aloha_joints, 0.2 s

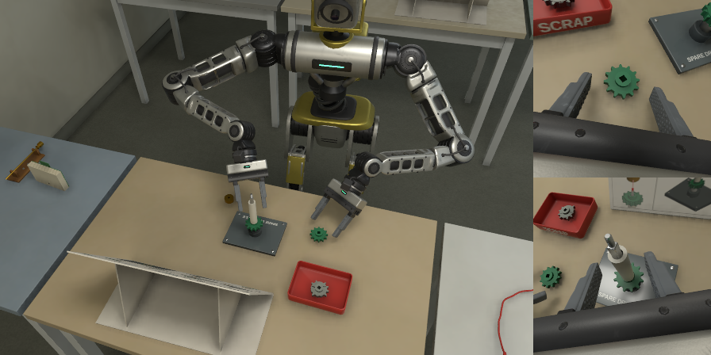R joints 72 55 -82 118 -140 53 53, 526 -146 119, 70 30 -64, 39 -92 0, 55. L joints 37 38 -58 115 -152 56 32, 485 55 38, 62 -45 -64, -58 -81 0, 75. Torso joints 417. Base. Camera 1282 129 1070, -66 -20 -72, -24 97 -5
[0.654, 0.665, -1.016, 2.009, -2.652, 0.975, 0.550, 0.68, 1.251, 0.959, -1.429, 2.058, -2.446, 0.919, 0.919, 0.50, 0.417, 0.000, 0.000, 0.000]

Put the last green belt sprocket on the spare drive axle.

[0.657, 0.625, -1.028, 1.943, -2.665, 0.946, 0.534, 0.68, 1.276, 1.036, -1.403, 2.162, -2.399, 0.960, 0.918, 0.50, 0.417, 0.000, 0.000, 0.000]
